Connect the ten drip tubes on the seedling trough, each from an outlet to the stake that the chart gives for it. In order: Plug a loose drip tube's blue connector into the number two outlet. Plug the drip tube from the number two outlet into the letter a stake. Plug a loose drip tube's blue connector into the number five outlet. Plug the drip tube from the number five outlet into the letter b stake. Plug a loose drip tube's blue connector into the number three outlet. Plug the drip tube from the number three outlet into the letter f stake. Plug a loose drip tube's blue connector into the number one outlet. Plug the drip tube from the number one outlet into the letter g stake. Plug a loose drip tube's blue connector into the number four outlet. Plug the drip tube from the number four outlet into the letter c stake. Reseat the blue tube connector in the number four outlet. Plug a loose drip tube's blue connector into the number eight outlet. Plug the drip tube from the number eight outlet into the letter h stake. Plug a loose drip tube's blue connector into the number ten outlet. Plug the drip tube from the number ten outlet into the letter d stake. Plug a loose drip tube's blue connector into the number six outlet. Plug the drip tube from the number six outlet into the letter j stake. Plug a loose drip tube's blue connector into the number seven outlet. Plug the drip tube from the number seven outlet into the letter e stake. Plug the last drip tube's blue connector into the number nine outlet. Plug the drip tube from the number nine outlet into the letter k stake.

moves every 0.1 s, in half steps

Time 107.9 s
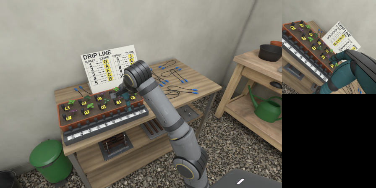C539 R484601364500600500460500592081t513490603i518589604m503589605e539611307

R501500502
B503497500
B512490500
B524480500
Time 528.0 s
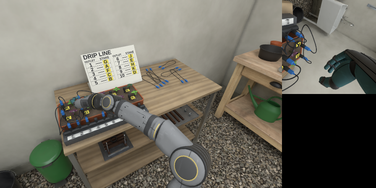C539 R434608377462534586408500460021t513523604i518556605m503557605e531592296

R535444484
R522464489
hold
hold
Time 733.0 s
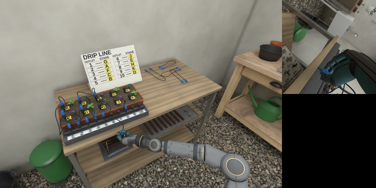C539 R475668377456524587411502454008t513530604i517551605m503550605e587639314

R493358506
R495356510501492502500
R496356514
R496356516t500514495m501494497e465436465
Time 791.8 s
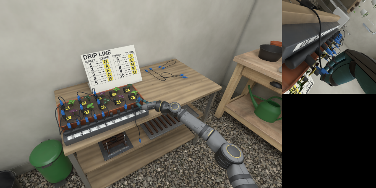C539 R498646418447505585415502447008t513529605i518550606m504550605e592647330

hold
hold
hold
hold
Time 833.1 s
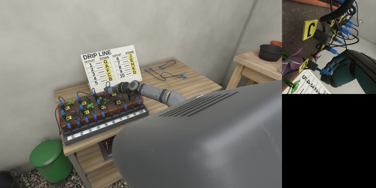C539 R452638436461538584410502457008t513529604i517549605m504549605e550609356

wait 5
R502502499
R500504500
hold
R499504502
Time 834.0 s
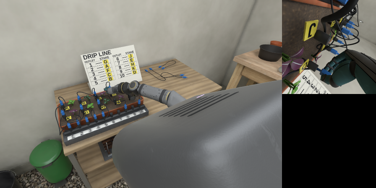C539 R452639436461538584410502457008t513529604i517549605m504549605e550610356

R499504502
R501506502
hold
R502506499
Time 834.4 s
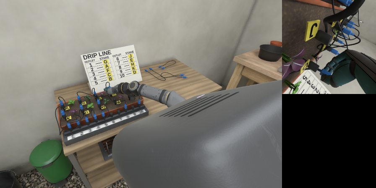C539 R451639437461537584410502457008t512529604i517549605m504549605e550610356

hold
hold
hold
R501502502t503518493i500488495m500493496
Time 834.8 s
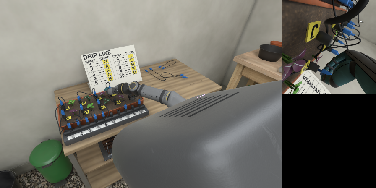C539 R452639436461537584410502457008t512529604i517549605m504549605e550610356

Rt504527488i500482492m500490495
Rt504528487m500489495
R501504502i500481491
R500504500t505529486i503481491
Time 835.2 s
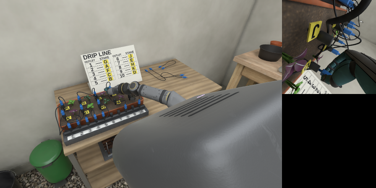C539 R452640437461538584410502457007t512529604i515549605m502548605e550610357

R500506500
R500510500i498482492m502490495
R502508499
R502510499
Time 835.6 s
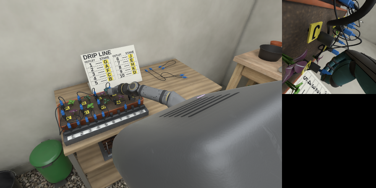C539 R451640436461537584410502457007t512529604i517548605m503548605e550610357

R502510499
R502512499
R502512501
R502514501
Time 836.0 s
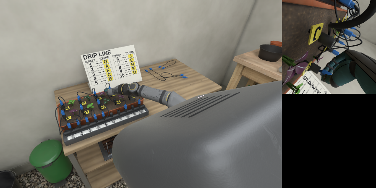C539 R452640436461537584410502457007t511529604i517549605m503549605e551611357

R502514501
R502516501
R502516501
R501518502
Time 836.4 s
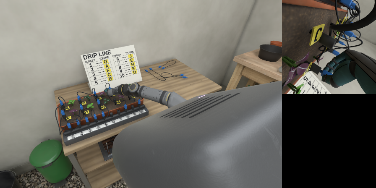C539 R452641436460537584410502457007t509529604i517549605m503549605e551611357

R502518501t509528486i500481491
R502520501
R502520501
R501520504
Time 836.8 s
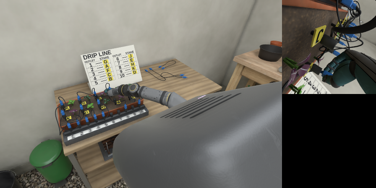C539 R452642436460536584410502457007t508529603i515548605m503549605e551611357

R501522504t508528487
R499502502500500500500
R501500504499500498500
hold
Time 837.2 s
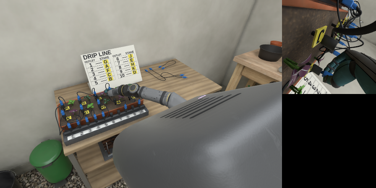C539 R452642436460536584410502457007t507529603i515548605m504549605e551612357

hold
hold
hold
R501500504t507526489m500490496
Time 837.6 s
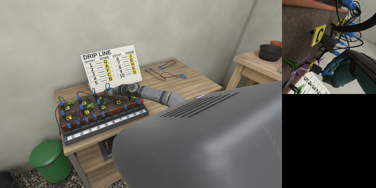C539 R452641436460537584410503457007t508529604i515548605m504549605e551611357

R503498503t503512496i501492497m500496498
Rt500499500i500501500m501500500
Rm500501500
Rt500499500i499501500m500502500
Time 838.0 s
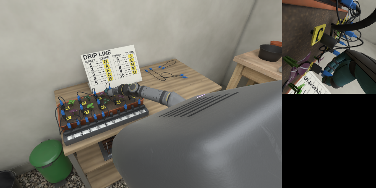C539 R452641436461537584410503457011t508527604i515551605m504551606e551611357

Rt500498500i499501500m500502500
Rt500497500i499503500m500504500
Rt502496500i501505499m500504499
Rt504497500
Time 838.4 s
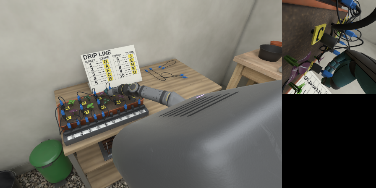C539 R452641437461537584410503457018t508524604i515554605m504555605e551611357

Ri502502500
Rt503500500i502500500
Ri502500501
hold
hold
Rt501500501
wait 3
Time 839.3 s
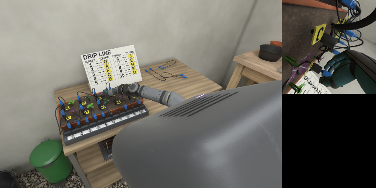C539 R452641436461537584410503457020t513523605i518556606m504556605e551611357

hold
R500498500499498502500
R500496500497498503500
R500496500496498507500
R501496502495500510500
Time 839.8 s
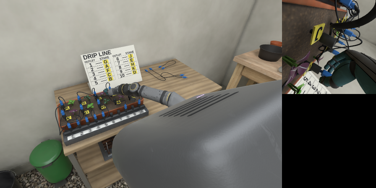C539 R452641436459537583410500456020t513523605i518556606m504556605e551612357

R501496502493500512500
R501494502493500512500
R500494500493500512500
R500494500493500512500
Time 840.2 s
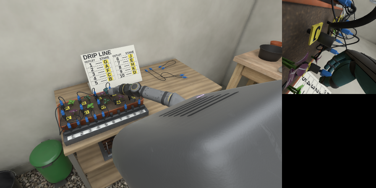C539 R452640436457537582410493456020t513523605i518556606m504556605e553614359

R500496500493500510500
R501496502495500510500
hold
hold
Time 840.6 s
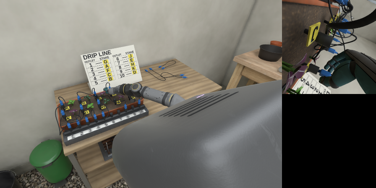C539 R451640437455538581411488457020t513523605i518556606m504556605e555616360

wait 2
R502500499
Rt500504500i500496500m500498501
R504500499t500506500i500494500m500496501
Ri500493499m500495500
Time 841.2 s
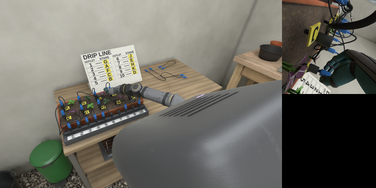C539 R452640437455538581411487457017t513525605i518554606m504555605e555617360

Rt500506500i500493500m500494500
Rt500502499i500496499m500498499
Rt501510497i499494498m500497499
Rt502518493i499490495m500495497
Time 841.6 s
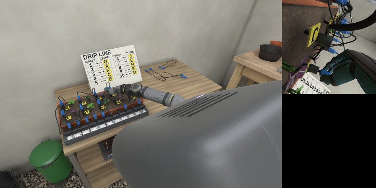C539 R452640436455538581411487456010t513528605i518549606m504551606e555617360

Rt503523490i499487494m500493497
R500498500
Ri499486494m500493497
hold
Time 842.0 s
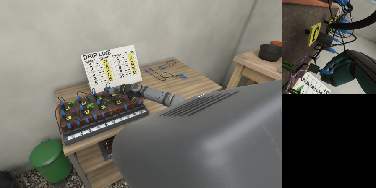C539 R452640437455538581411487457008t513529604i517549605m504551605e555617360

hold
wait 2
R499496498
R499496496
hold
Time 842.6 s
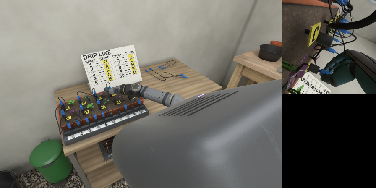C539 R452640437455538581411487457008t513529604i517549605m503551605e555617360

hold
hold
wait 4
Rt502522492
hold
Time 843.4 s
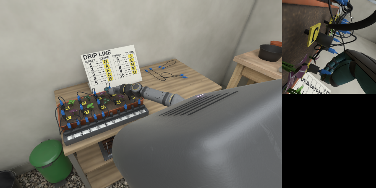C539 R452640436455538581411487457008t513529604i517549605m503551605e555616360

hold
Rt503528487i500482492m501490496
R500496500t504530485i500481491m501490495
R500498500
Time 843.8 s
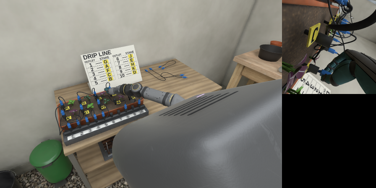C539 R452640436455538581411487457007t511529605i514548605m504550605e555616360

R500500500
R502502499
R502504499
R502506499
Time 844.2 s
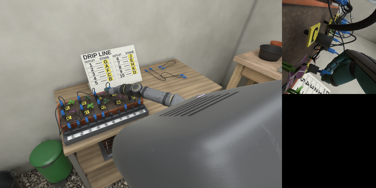C539 R452640436455537581411487456007t511530604i515548605m504550605e555617360

hold
R501508502
R501510502
hold
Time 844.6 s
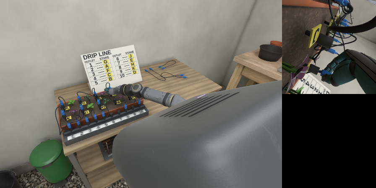C539 R452640436455537581411487456007t510530604i515549605m504551605e556617360

R501512502
R501512502
R501514502
R501514502t508529485i502480490
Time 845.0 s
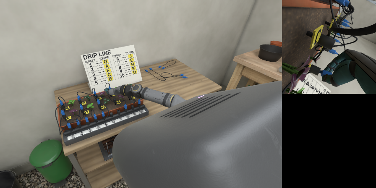C539 R452641436455537581411487456007t509530604i514549605m504551605e556618360

R501514504
R501516504
R501518504
R502518501t510529486i500481491m499488495
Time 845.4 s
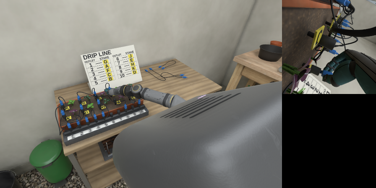C539 R452641436455537581411487456007t508531604i517548605m504551605e556618361

R502520501
R501520502
R501520502t513529485m501489495
R501520502
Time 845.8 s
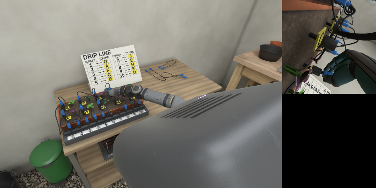C539 R452642436455536581411487456007t507531604i516548605m502551605e556619361

Rt509529486m502489495
hold
hold
hold
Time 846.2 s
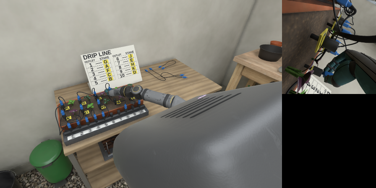C539 R452642436455537581411487456006t504531603i516548605m503552605e556619361

hold
R501510504t513524489i501483493m501490496
R501506504t510518493i501488495m501493497
R501500504t503506499i500496499m500497499
R501498504t499500500i498500500m499500500
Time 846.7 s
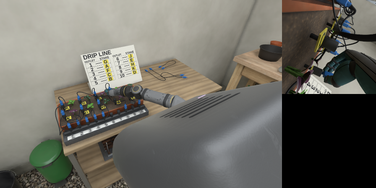C539 R452642436455537581411487456008t504530603i517549605m503552605e556619361

Rt500499500i499501500m499501500
R503498503t500499500i499502500m500502500
Rt500499500i499502500m500503500
R502498501t502494500i499505500m500505500
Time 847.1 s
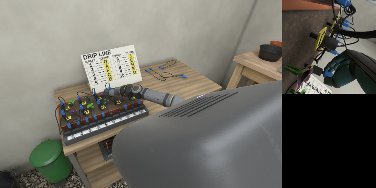C539 R452642436455538581411487456012t503528603i516551605m503554606e556618360

Rt506494501i501506500
Rt507496501i502504500m500501500
Rt506499501i502501500m501498500
Rt504500500
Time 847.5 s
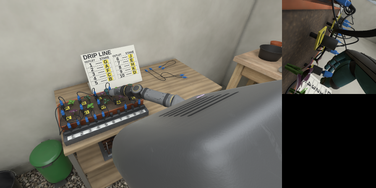C539 R452642436455538581411487457021t510523604i517556605m503557606e556618360

hold
Rt502500500
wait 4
R501500502
hold
hold
hold
R500498500
R501494502499500502500
R501490502497500505500
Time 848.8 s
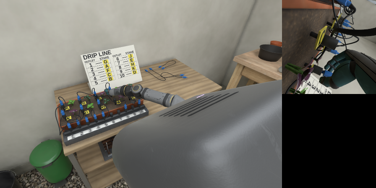C539 R452642437455538581411487456019t513523604i518556605m504555606e556618361

R502486501496498507500
R502482501495498510500
R502478501495498512500
R501476502495500512500
